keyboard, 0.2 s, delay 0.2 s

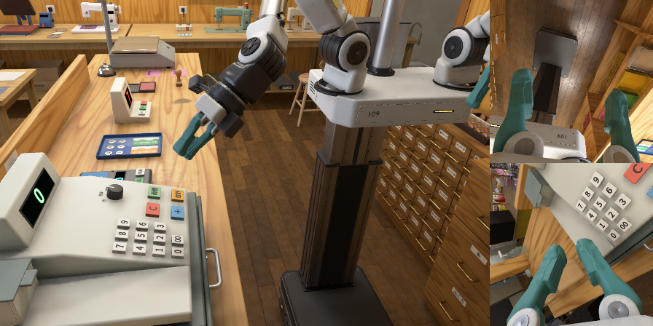R -90 303 549, -64 68 -36, 31 66 69, 11. L 439 226 612, 0 100 0, -99 0 -15, 72. Camera 610, 1 51 86, 100 -3 0

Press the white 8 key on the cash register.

R> a18 f19 s12 k1 q6 j6
